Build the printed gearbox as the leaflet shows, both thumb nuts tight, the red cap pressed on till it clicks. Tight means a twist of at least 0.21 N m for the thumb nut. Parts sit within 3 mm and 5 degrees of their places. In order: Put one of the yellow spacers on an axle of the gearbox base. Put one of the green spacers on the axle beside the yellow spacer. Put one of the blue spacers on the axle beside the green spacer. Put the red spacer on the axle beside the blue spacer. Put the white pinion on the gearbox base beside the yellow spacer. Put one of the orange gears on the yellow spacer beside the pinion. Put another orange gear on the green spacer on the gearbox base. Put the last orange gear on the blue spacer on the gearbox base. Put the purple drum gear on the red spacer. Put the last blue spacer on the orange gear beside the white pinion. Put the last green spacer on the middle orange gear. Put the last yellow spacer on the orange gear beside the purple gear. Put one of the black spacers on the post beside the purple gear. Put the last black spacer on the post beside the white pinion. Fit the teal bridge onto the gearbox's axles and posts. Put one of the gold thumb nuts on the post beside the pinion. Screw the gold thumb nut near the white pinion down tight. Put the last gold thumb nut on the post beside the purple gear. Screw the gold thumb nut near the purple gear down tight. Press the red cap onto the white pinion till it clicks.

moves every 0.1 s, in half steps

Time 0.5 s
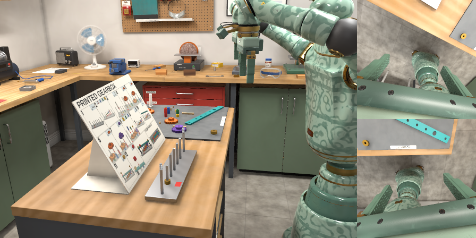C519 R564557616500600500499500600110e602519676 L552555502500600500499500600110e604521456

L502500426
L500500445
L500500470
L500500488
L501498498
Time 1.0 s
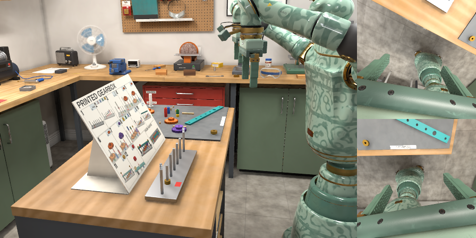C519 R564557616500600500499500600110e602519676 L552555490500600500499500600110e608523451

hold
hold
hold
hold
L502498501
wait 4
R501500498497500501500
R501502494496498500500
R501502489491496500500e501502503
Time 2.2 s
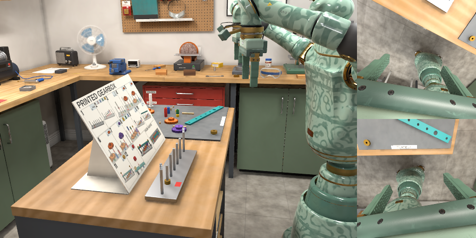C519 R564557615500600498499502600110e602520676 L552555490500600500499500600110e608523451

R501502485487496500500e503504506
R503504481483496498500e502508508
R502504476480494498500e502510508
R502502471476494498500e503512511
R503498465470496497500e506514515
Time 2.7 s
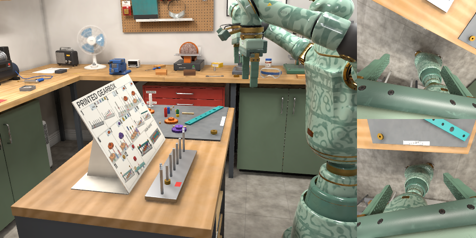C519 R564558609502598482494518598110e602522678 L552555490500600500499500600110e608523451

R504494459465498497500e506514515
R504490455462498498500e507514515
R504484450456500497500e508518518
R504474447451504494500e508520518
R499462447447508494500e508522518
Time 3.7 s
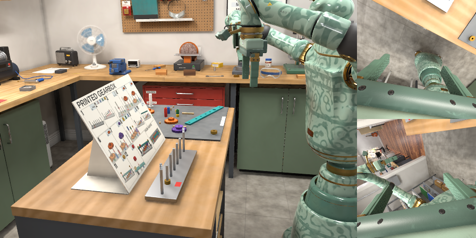C519 R561538585499544410515589543110e607532688 L552555490500600500499500600110e608523451

R443410505433540477500e520524522
R428412527433546473500e520528522
R417420552432552470500e523532524
R406436576433556464500e526530523
R403456595433556452500e523528520
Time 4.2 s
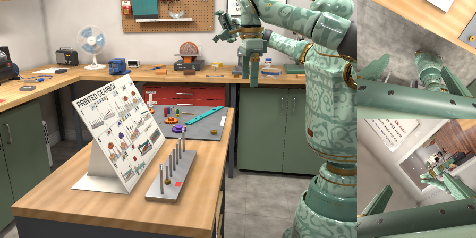C519 R540517595461491408543586473110e613538693 L552555490500600500499500600110e608523451

R408478607430554437500
R423498608424544422500
R440518602415534410500
R454536589408526406500
R466556579404524404500
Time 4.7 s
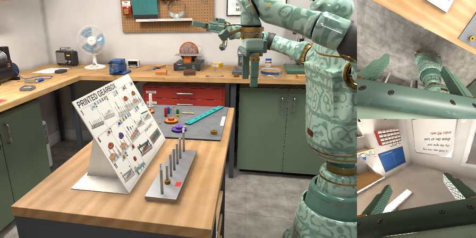C519 R521518622419484443558499418110e619543698 L552555490500600500499500600110e608523451

R479574573406524405500e519518511
R493586562409526407500e519516511
R508596552413528409500e517516507
R524600543418530412500e519514508
R541608550429534413500e527512513
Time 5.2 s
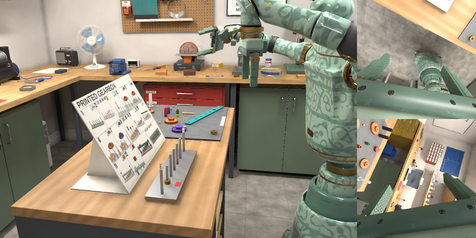C519 R519539637409519463503414449110e625548701 L552555490500600500499500600110e608523451

R557612575447540418500e544514515
R577612606467542423500e559518516
R595606627486540431500
R608594632500534438500
R617580623506528444500
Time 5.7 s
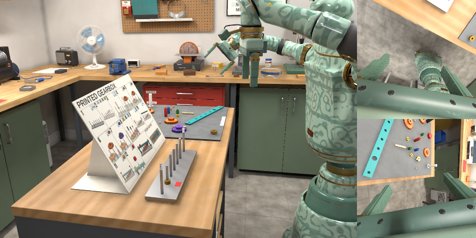C519 R539569662429567481432426494110e642553705 L552555490500600500499500600110e608523451

R624566611505524448500
R629554598506518451500
R627540585506514455500e569498494
R621530571504512459500
R616520559505508462500
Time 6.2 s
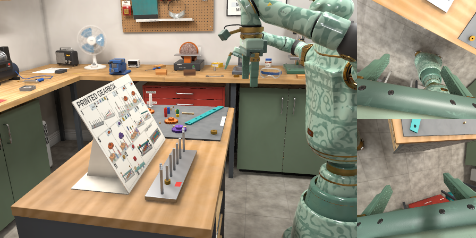C519 R576585691466594495406466508110e663554705 L552555490500600500499500600110e608523451

R606512551505506466500
R599506545505504471500e547494489
R589502537503502474500e542496489
R578500529503502479500e538494489
R565498522502502483500e534492489
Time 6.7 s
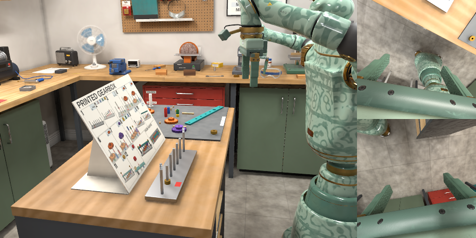C519 R601587702490600499401490511110e676552702 L552555490500600500499500600110e608523451

R554496518501500485500e528492490
R541496516502500488500e517494493
R530496512502500492500
R519498506500500496500
hold
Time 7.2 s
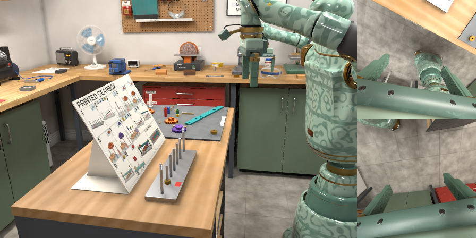C519 R612586705499600500401499511110e682550700 L552555490500600500499500600110e608523451

hold
hold
R502500501
B503501503
B506502507
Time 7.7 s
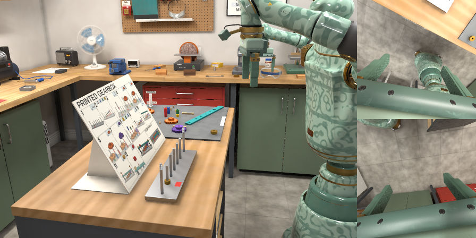C519 R612586705499600500401499511110e681550700 L552555489500600500499500600110e608523450

B509503510
B512504513
B515505516
B518506518
B521507521
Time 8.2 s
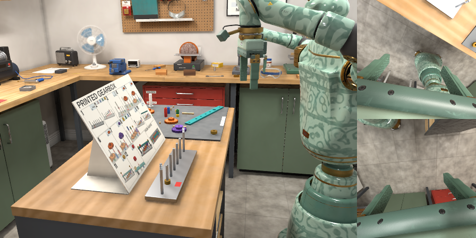C519 R597586699499600500400499506110e667550697 L549555481500600500493500600110e608523445

B523508524
B525509526
B526510528
B528510530
B530510531
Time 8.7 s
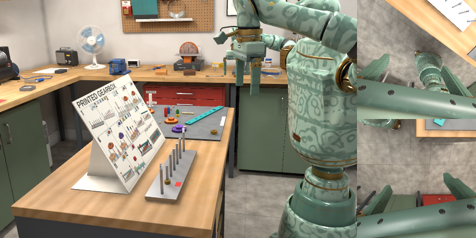C519 R570586685500600500400500496110e640550691 L545555463500600500483500599110e607523433

B531511532
B531512533
B531511534
B531511533
B531511533
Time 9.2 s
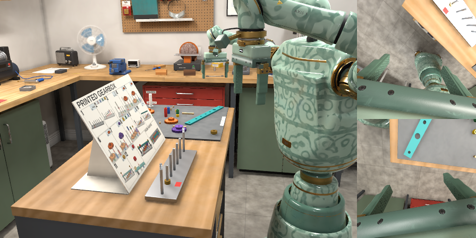C519 R540586665500600500401500483110e608550679 L542555441500600500471500596110e607523419

B530511532
R501498498 B529511531
B528510530
B527509528
B525509526
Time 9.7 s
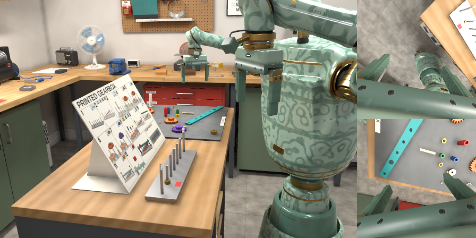C519 R514586642500600500404500472110e580550664 L542555420500600500460500592110e609523406

B522508524
B520507521
B518506518
B515505516
B512504513
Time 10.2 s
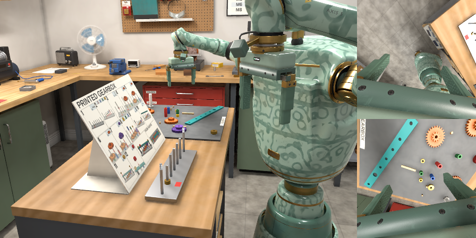C519 R498586626500600500407500464110e563550653 L543555407500600500453500588110e612523398

B509503509
B506502506
hold
hold
hold
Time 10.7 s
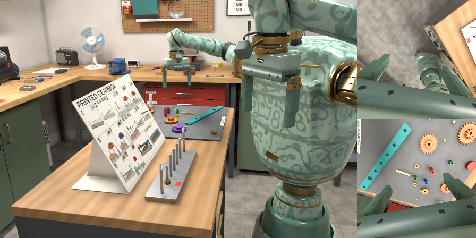C519 R494586621500600500407500463110e558550650 L544555403500600500451500587110e612523396

hold
hold
R498520504500500500460
R497544505500500500460
R498570504500500500460
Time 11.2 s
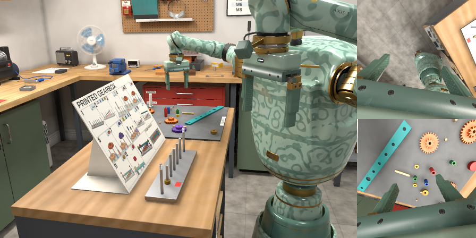C519 R494590622500600500407500463070e559552650 L544555403500600500451500587110e612523396

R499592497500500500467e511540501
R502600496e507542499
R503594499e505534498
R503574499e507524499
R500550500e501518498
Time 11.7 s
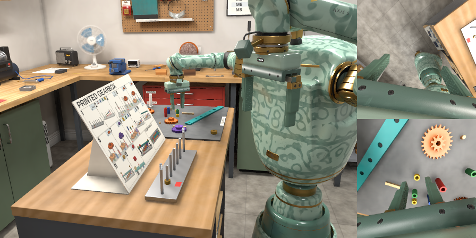C519 R494615622500600500407500463037e560561650 L544555403500600500451500587110e612523396

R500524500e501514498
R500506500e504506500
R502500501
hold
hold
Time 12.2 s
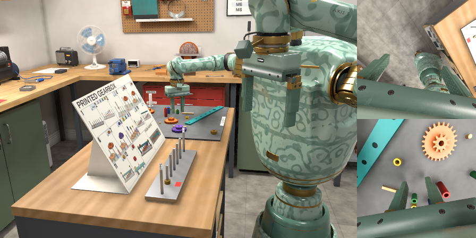C519 R494618622500600500407500463037e561563650 L544555403500600500451500587110e612523396

R512488491
R527480480
R546484466500502500500
R554496459e531498501
R539510471
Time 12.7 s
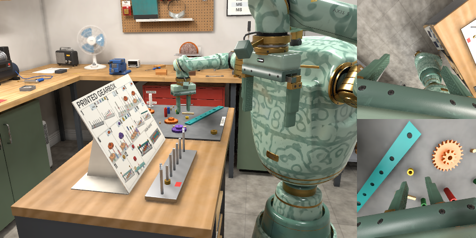C519 R502615615499600500407500463037e566561650 L544555403500600500451500587110e612523396

R518520487501500498500
R506516497
hold
hold
hold
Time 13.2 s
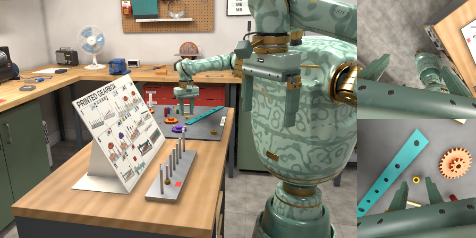C519 R505618613500600500407500463037e567562650 L544555403500600500451500587110e612523396

R503510499499500502500
R502518496
R502520496
R501518498
R500512500
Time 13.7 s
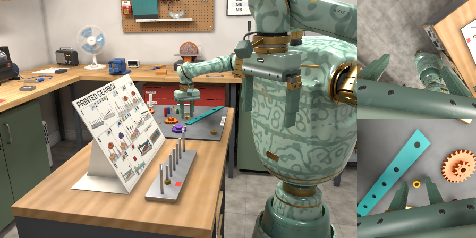C519 R505623613500600500407500463037e567563650 L544555403500600500451500587110e612523396

R499506502e503512499
Re503512499
hold
R502500501
R502500501500500500463
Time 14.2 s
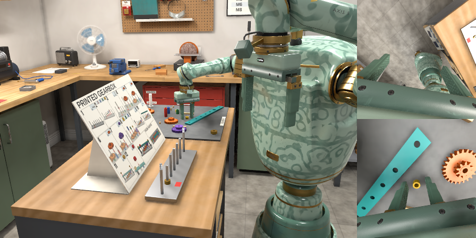C519 R505624613500600500407500463037e567565650 L544555403500600500451500587110e612523396

R500500500
hold
hold
R500498500
R500492500
R503482499
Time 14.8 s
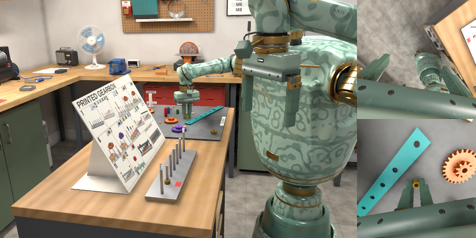C519 R505623613499600500407500463014e567564650 L544555403500600500451500587110e612523396

R502472501
R501466503
R500476500
R500492500
hold
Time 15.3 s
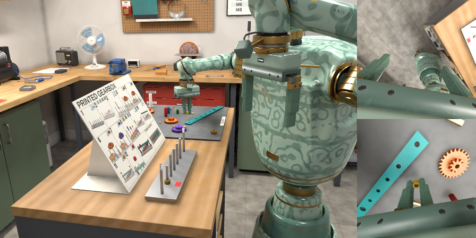C519 R505617613500600500407500463014e567561650 L544555403500600500451500587110e612523396

hold
R501474498
R502446492e493480501
R500426475e477472501
R494418456e459464500
